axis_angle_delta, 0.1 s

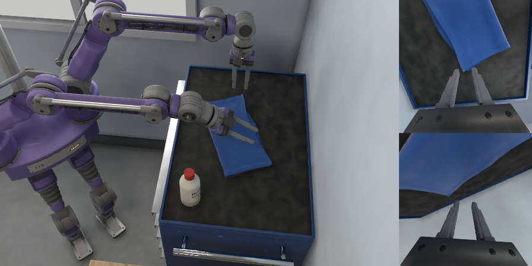R 561 494 90, 51 64 -58, -47 77 44, 30. L 365 620 81, 10 -7 -99, -75 -66 -3, 30. Camera 1086 -127 1134, -48 38 -79, 62 78 0

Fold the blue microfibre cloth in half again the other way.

right position: -4.0 0.2 0.5; rotation: -0.59 -0.12 0.80 8.1; gripper: 3.8
left position: -0.2 0.0 0.6; rotation: 0.24 0.02 -0.97 9.0; gripper: 3.8
